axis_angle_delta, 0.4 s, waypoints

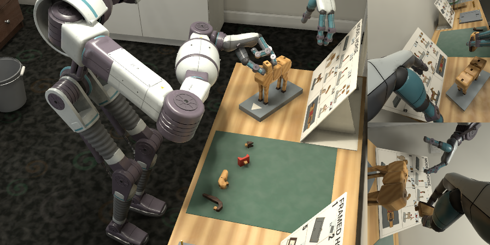R 615 105 224, 80 -32 -52, 54 75 38, 17, tips 21 33 153, 23 84 155, 9 56 78. L 715 337 249, -21 -10 -97, -66 75 6, 119, tips 21 14 152, 30 -130 154, 6 -130 154. Camera 1038 -1330 1290, -35 66 -66, 91 41 -7

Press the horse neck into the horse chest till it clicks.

right position: -3.4 3.7 -1.1; rotation: -0.13 -0.98 0.16 18.1; gripper: 0.2; thumb: 0.2 2.2 -0.6; index: 0.3 -2.2 -0.6; middle: 0.0 -0.1 0.1
left position: 0.0 0.0 -0.1; thumb: 0.0 0.0 0.0
